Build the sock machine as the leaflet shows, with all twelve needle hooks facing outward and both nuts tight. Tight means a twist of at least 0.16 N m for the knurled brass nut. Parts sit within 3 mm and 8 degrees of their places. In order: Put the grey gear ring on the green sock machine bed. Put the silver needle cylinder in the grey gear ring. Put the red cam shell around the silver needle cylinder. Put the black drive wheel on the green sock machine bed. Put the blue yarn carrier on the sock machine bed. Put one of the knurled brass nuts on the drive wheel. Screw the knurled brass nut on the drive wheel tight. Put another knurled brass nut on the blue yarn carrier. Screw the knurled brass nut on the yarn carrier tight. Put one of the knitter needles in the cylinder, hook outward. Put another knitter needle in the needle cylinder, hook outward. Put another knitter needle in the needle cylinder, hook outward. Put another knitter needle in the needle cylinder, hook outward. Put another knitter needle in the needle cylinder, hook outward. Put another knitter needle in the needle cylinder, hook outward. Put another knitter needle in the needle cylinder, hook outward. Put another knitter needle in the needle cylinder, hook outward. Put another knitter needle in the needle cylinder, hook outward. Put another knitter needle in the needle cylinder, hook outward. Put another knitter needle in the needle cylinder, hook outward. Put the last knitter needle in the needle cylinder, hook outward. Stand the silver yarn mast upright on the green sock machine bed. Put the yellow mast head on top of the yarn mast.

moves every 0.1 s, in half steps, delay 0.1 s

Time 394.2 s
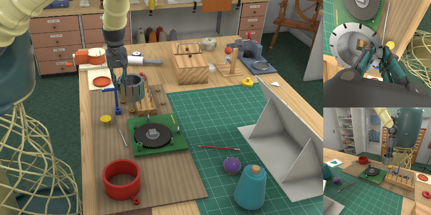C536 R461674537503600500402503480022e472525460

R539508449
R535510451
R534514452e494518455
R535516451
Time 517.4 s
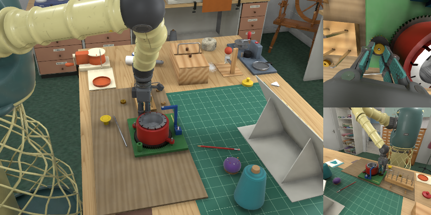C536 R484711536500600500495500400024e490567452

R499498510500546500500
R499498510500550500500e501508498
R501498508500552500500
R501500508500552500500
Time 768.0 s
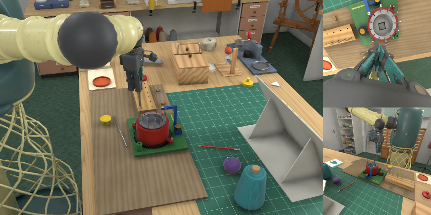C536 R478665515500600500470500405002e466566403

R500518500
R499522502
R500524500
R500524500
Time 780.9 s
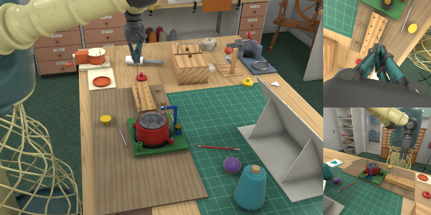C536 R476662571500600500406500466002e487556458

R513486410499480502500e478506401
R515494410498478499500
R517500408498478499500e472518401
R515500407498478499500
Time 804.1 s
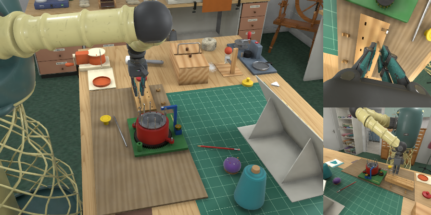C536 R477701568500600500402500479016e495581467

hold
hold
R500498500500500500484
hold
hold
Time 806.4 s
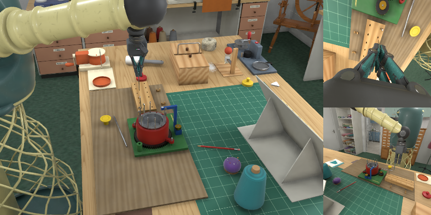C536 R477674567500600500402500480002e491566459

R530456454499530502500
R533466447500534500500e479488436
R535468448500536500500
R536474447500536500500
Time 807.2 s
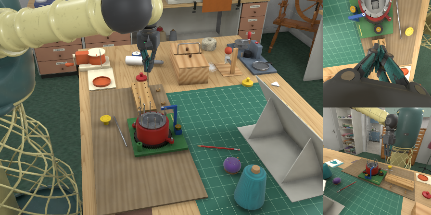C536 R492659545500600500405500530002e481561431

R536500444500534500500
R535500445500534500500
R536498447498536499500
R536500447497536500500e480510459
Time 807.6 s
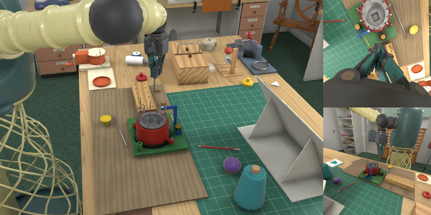C536 R498659534500600500414499551002e477562422

R535504448498534499500
R527520457498526499500
R518534470500518500500
R508532488500510500500
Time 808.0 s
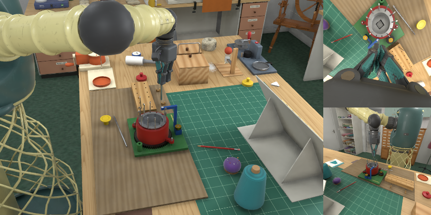C536 R506662522500600500430500572002e473566414

R501520498e504512498
R499518502
R497522500
R497524500
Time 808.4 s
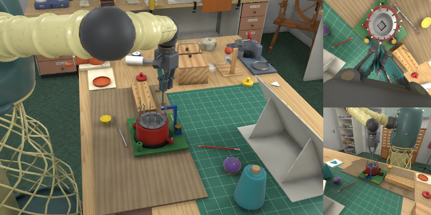C536 R507667521500600500432500574002e474568414

R499524502
R499524502
R499522502
R499518502e503512503
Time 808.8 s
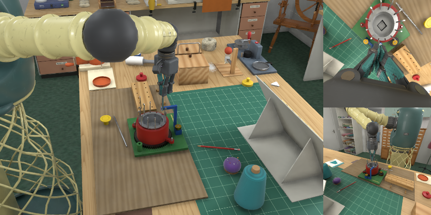C536 R507672521500600500432500573002e475569415

R500512500
hold
hold
hold
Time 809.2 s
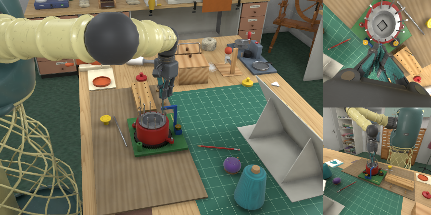C536 R507675521500600500432500573002e475570415

R497502503
R496504502
hold
R499500502
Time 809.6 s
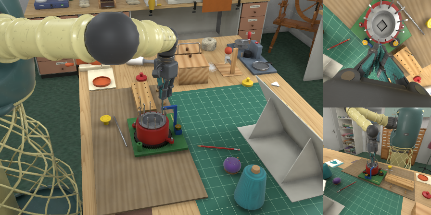C536 R506676521500600500432500574002e476571415

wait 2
R499502502
R497504500
R498506499
R500506500
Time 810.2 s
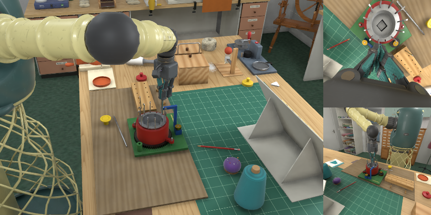C536 R506676521500600500432500573002e476571415

R499504502
hold
hold
hold
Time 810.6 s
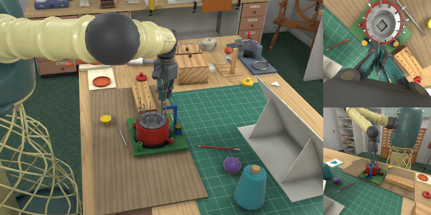C536 R506677521500600500432500573002e476571416

R500506500
R500512500
R499518502
R499520502
R499520502
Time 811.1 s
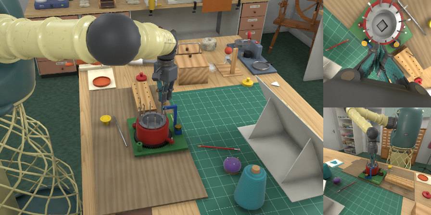C536 R506680521500600500432500573002e477572417

R499522502e506514502
R500522500
R500522500
R499516502
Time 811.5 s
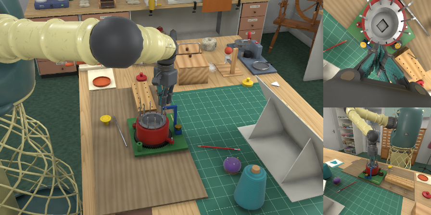C536 R506685521500600500432500573002e478574418

R499512502
R500508500
R500506500
hold
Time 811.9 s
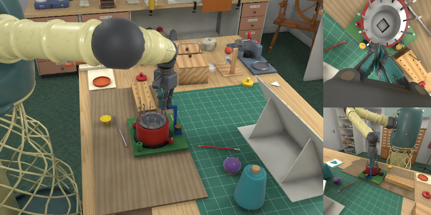C536 R506687521500600500432500573002e478575418

hold
hold
R500502500500500500514
R499502502500500500504
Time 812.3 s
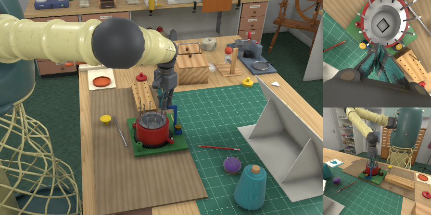C536 R506687521500600500432500573003e478575418

R499500502
hold
hold
hold
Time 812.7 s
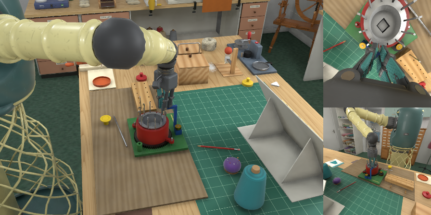C536 R506688521500600500432500573010e478575418

R500498500
hold
hold
hold
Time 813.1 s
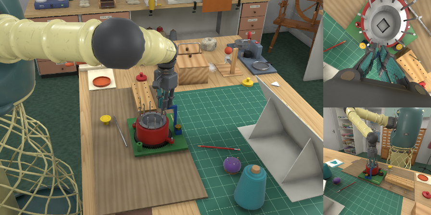C536 R506687521500600500432500573010e478575418

R499486502
R499472502
R499458502e491488489
R497452503
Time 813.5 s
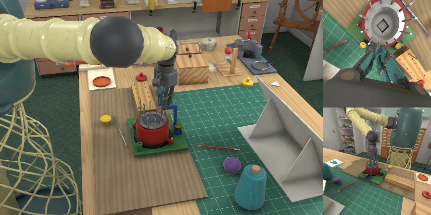C536 R506684521500600500432500574010e478573417

R492458512500492500500
R483468522500484500500
R475478534500476500500e507490519
R472486542500468500506
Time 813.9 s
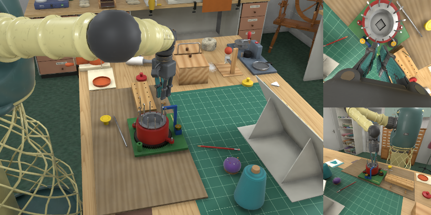C536 R504675524500600500427500568010e476570417

R469494542500466500500
R466498542500466500500e518494534
R466502542500464500500
R470502543500464500500
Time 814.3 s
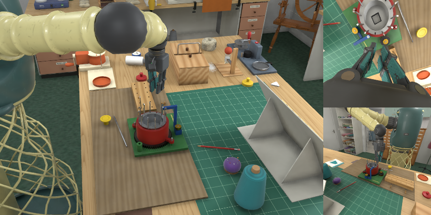C536 R497674534500600500410500544016e481568426

R470504543500466500500e518500540
R467506543500466500500
R466510542500466500500
R467510543502466501500
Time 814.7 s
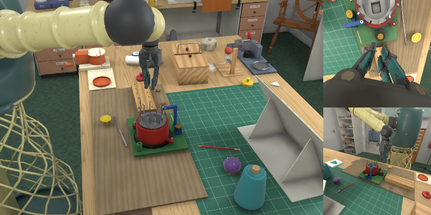C536 R491676542500600499403501522016e484567432

R469512542502466501500e517508541
R469516542500466500500
R469524542500466500500
R470530540500466500500e516516549
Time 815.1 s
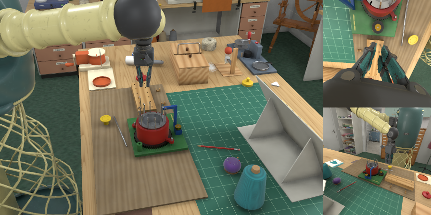C536 R483680553500600499400500493016e489568446

R478544531500474500500
R484554521502484501500
R494550510502492501500e513528522
R496542502
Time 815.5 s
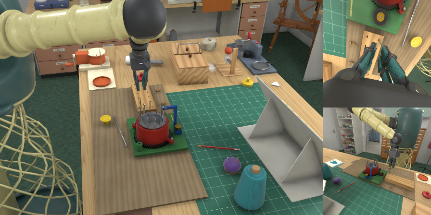C536 R480689557500600499402500480016e491572452

R497524500
hold
hold
hold
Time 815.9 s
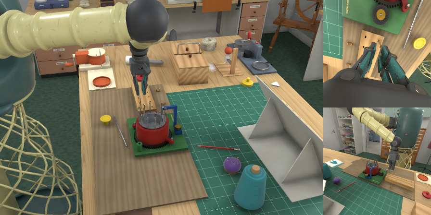C536 R480693558499600500402499479016e492575454

R497502500
R493508499
R493516499
R497520500
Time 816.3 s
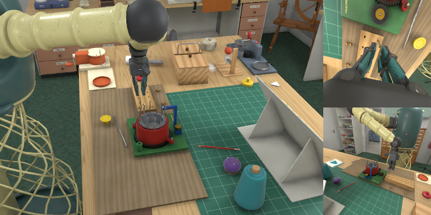C536 R479695557499600500402499479016e493576455

R500526500e505520504
R500530500
R500526500
R502516501
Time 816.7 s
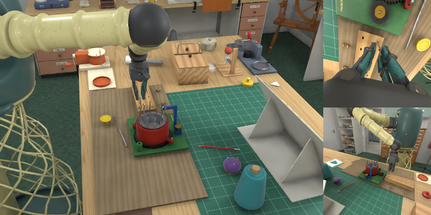C536 R479701557499600500402499479016e493580456

hold
hold
hold
R500500500500500500484
hold
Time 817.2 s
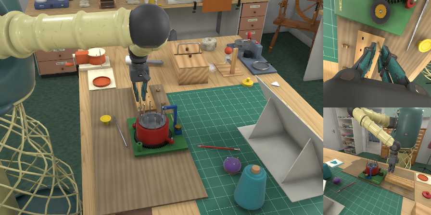C536 R479702557500600500402499479016e494580456

hold
hold
hold
hold
hold
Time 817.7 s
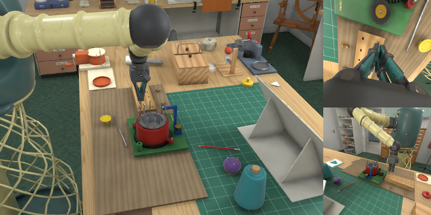C536 R479702557500600500402500479002e494580456

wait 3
R499476502
R499452502e492474485
R499426502
R498412499e486454474
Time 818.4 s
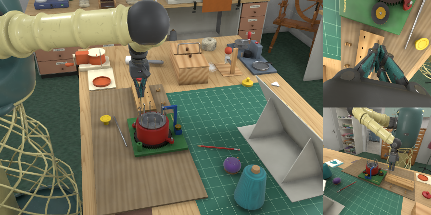C536 R479693557500600500402500479002e492575454

R499402502
R503406500e483452474
R509412489498506499500
R517418475500512500500e476466452
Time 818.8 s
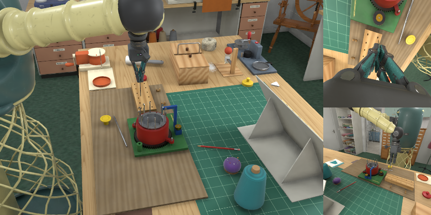C536 R479675557500600500402500480002e489567450

R528430456500520500500
R539444441499528502500e468486427
R545464433499534502500
R551480427498536499500e468506424
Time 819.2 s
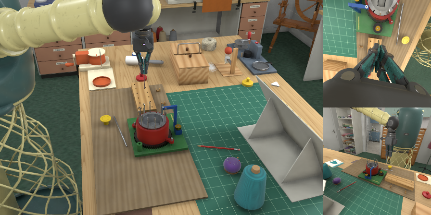C536 R487660545500600500400500500002e481561432

R550492424498536499500
R549502423498536499500
R540520436500530500500e480522447
R530536454500520500500
